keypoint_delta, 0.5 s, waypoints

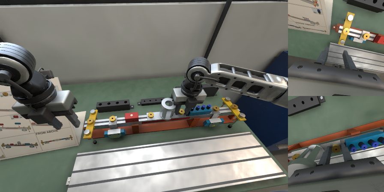R 165 395 290, 0 100 0, 100 0 8, 33. L -242 313 180, 0 100 0, 99 0 12, 46. Base. Head -7 46. Camera 508, 0 72 70, 100 0 0

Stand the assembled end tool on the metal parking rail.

R501500499533500457465500547 L500500500 B500500500
